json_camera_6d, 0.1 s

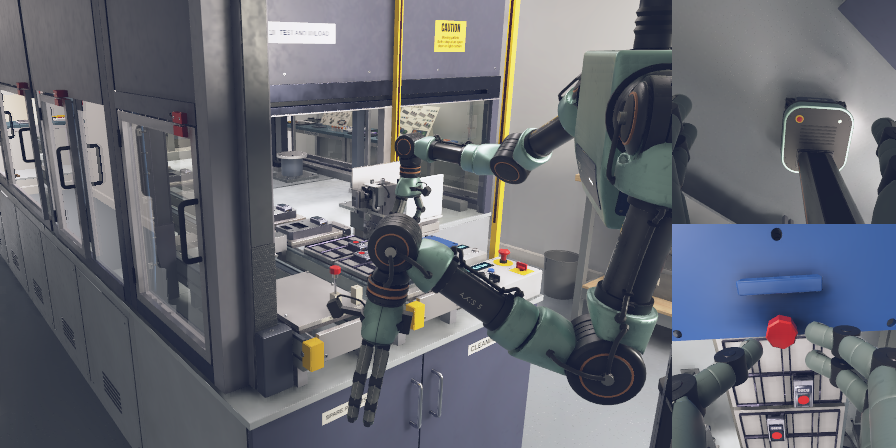R 211 4 1684, 0 96 28, -79 18 -59, 31, tips 0 -24 145, 12 23 146, -12 24 146. L 54 246 879, -13 94 31, 25 -27 93, 126, tips 0 75 145, 12 -74 147, -12 -74 147. Base. Camera 798, 0 -96 -29
{"right": {"position": [0.211, 0.004, 1.684], "rotation": [0.614, 0.223, -0.757, -0.789, 0.176, -0.588], "gripper": 0.031, "thumb": [0.000, -0.024, 0.145], "index": [0.012, 0.023, 0.146], "middle": [-0.012, 0.024, 0.146]}, "left": {"position": [0.054, 0.246, 0.879], "rotation": [-0.961, -0.194, 0.197, 0.246, -0.274, 0.930], "gripper": 0.126, "thumb": [0.000, 0.075, 0.145], "index": [0.012, -0.074, 0.147], "middle": [-0.012, -0.074, 0.147]}, "base": [0.000, 0.000, 0.000]}

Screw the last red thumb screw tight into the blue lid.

{"right": {"position": [0.202, 0.007, 1.674], "rotation": [0.648, 0.222, -0.729, -0.762, 0.189, -0.619], "gripper": 0.031, "thumb": [0.000, -0.025, 0.145], "index": [0.012, 0.024, 0.147], "middle": [-0.012, 0.024, 0.146]}, "left": {"position": [0.053, 0.246, 0.879], "rotation": [-0.961, -0.195, 0.197, 0.246, -0.275, 0.930], "gripper": 0.126, "thumb": [0.000, 0.075, 0.145], "index": [0.012, -0.074, 0.147], "middle": [-0.012, -0.074, 0.147]}, "base": [0.000, 0.000, 0.000]}
